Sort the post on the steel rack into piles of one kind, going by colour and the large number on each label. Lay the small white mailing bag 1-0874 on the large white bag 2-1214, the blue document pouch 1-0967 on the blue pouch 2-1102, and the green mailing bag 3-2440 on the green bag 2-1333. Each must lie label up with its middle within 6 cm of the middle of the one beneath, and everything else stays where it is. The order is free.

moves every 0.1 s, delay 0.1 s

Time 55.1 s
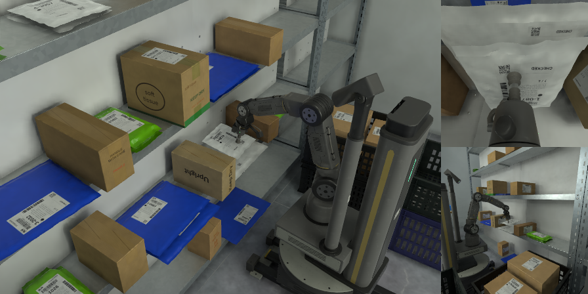C537 R522795653484598508462501408000e585712593

R499525506
R500517502499501499500
R501508500
R500502500
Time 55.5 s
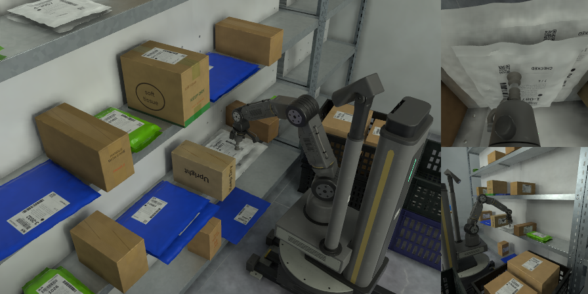C537 R522805655489599504458499409000e579715596

hold
hold
R500501500
R500502500
R500504500
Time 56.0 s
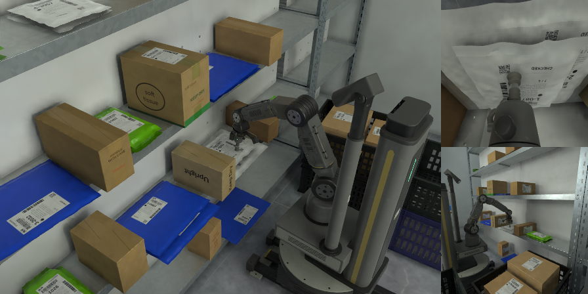C537 R522805655489599504458499409000e579715597

R500504499
R500504500
hold
R500502500
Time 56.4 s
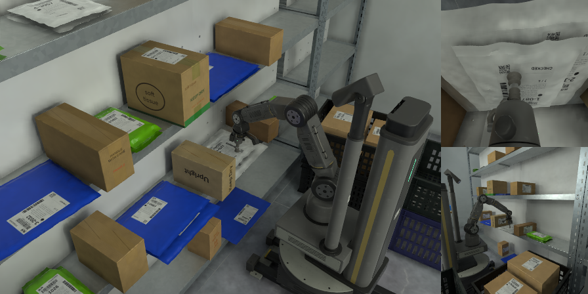C537 R522807655489599504458499409000e579715597

hold
R500502500
hold
R500501500
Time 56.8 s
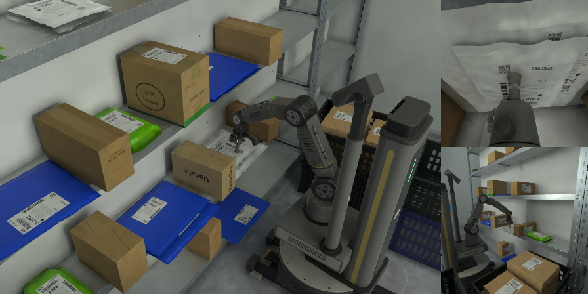C537 R522808655489599504458499409000e578715597

R500502500
hold
R500500500
hold
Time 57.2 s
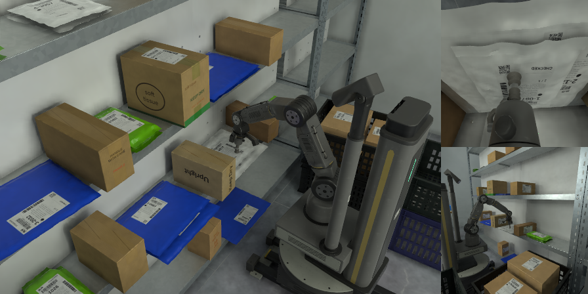C537 R522808655489599504458499409000e578715597

hold
hold
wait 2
R500500500500500500530
hold
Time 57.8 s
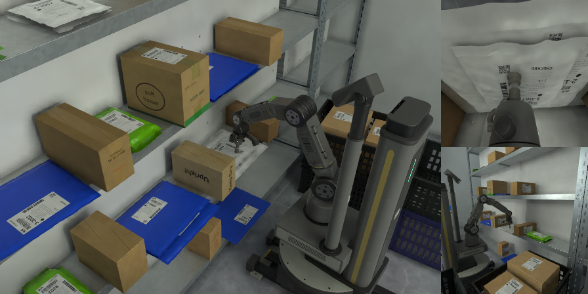C537 R522808655489599504458499409000e578715597

hold
hold
hold
hold
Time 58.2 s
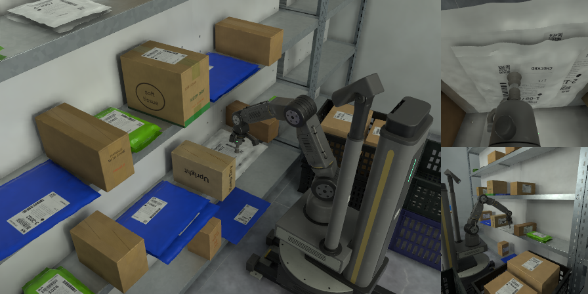C537 R522808655489599504458499409040e578715597

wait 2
R500499500
R500492500
R501483499500500501500
R506473496503499504500
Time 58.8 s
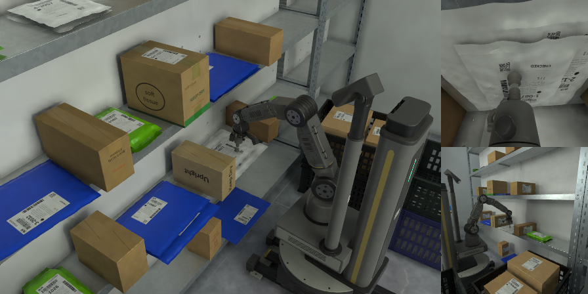C537 R522804655489599504458499409040e580714596

R514465492506499508500
R524464487508499509500
R530467484507499509500
R530473484506499508500
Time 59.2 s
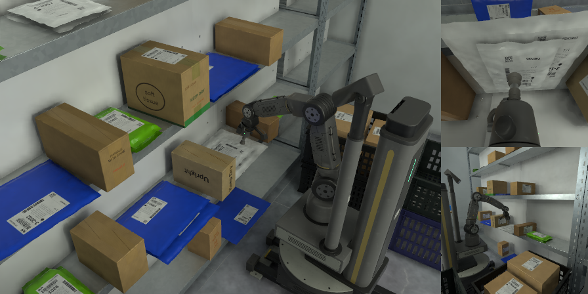C537 R531789649476596514460503408040e601707587

R526479486504499506500
R519486489503499504500
R513491493502500503500
R506496497
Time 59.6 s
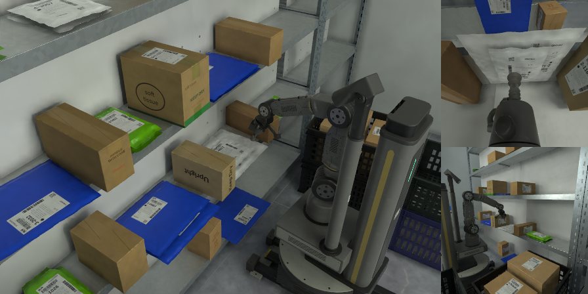C537 R540782645468593519460505408040e617706580

hold
R500500500
hold
hold
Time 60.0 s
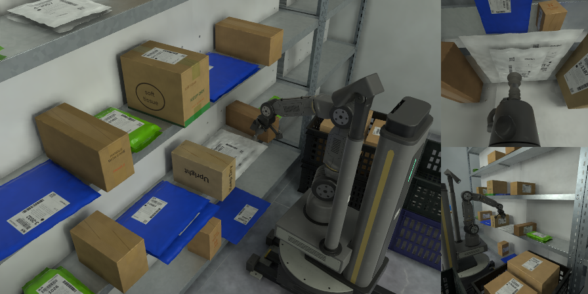C537 R541782644468593519460505408040e618706580

hold
hold
hold
hold
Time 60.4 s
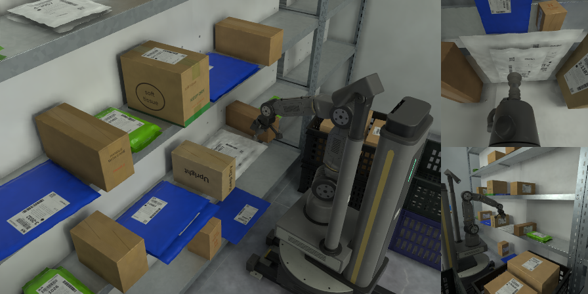C537 R541782644468593519460505408040e617706580

hold
hold
hold
hold
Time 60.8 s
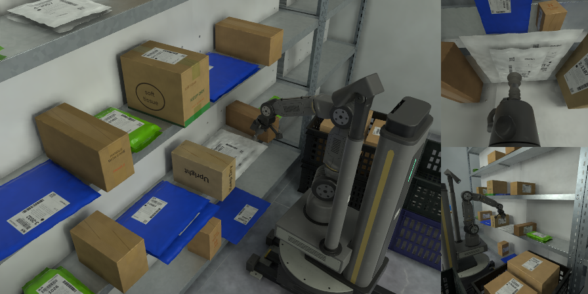C537 R541782644468593519460505408040e617706580

done
